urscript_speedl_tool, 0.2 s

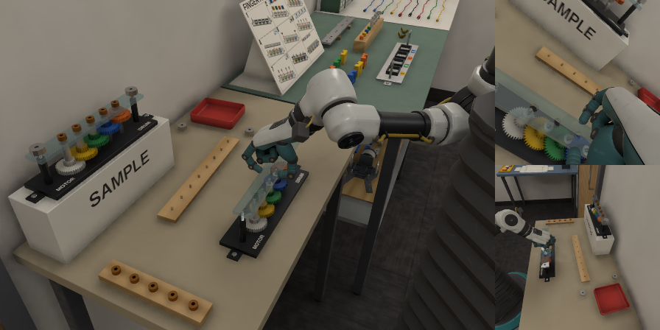R 46 527 679, 1 100 -3, -90 2 43, 21, tips 16 22 107, 17 71 108, 7 45 62, -10 43 56, -22 42 51. Base. Camera 608, 0 59 81, 100 0 0

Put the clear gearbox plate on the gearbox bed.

speedl(in_tool([-0.002, -0.002, 0.014, 0.00, 0.00, 0.00]), a=5)
rq_move(240)
set_thumb([0.000, 0.000, 0.000])
set_index([0.000, 0.000, 0.000])
set_middle([0.000, 0.000, 0.000])
set_ring([0.000, 0.000, 0.000])
set_little([0.000, 0.000, 0.000])
set_base([0.000, 0.000, 0.00])
